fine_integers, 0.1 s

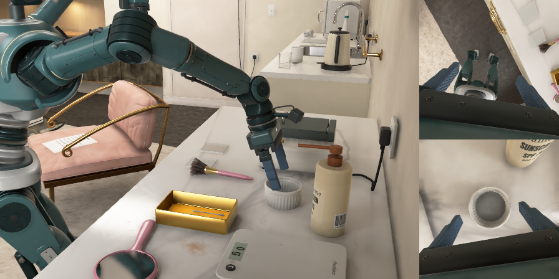R 504 -550 981, 24 -24 -94, -71 -71 0, 110. L 352 -15 1255, 0 0 -100, 0 -100 0, 110. Camera -92 -1333 1410, 44 84 -33, 89 -46 0
50420,-55017,98099,27456,-11347,4831,11000,35210,-1548,125524,31408,14,12,11000

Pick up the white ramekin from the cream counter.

50859,-55467,96155,27450,-11343,4833,11000,35228,-1550,125517,31409,14,8,11000
